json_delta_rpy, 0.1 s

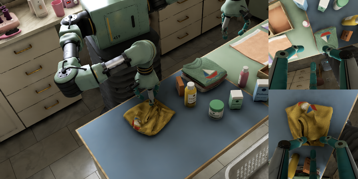R 450 -61 913, 0 0 -100, -98 21 0, 42, tips 0 -29 147, 25 15 146, -25 14 146. L 439 342 1069, 0 0 -100, 34 -94 0, 60, tips 0 38 147, 33 -19 147, -33 -19 147. Base. Camera 1143 -354 1704, -68 23 -70, 43 89 -12

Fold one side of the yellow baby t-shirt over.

{"right": {"position": {"x": 0.2, "y": 0.2, "z": -0.6}, "rotation": {"roll": -0.4, "pitch": 0.0, "yaw": 0.0}, "grip": 0.30}}
